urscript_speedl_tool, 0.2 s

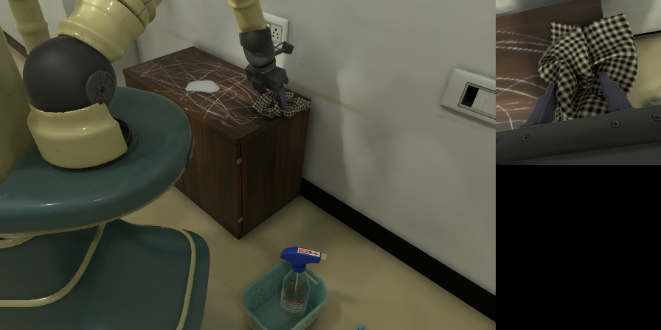R 75 540 970, 25 93 27, 74 0 -68, 59. Camera 973, 0 63 78, 100 0 0

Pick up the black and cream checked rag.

speedl(in_tool([0.005, -0.001, -0.002, 0.00, 0.00, 0.00]), a=5)
rq_move(141)
